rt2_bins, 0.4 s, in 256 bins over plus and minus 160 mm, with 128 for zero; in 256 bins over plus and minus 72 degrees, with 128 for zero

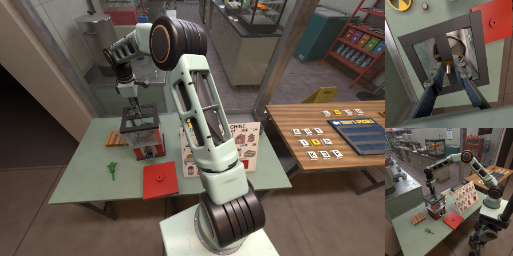R 605 137 315, 0 0 -100, -97 23 0, 25. Base. Camera -9 104 822, 60 -26 -75, -40 -92 0

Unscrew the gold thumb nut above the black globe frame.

0 128 128 129 128 128 219 255 128 128 128
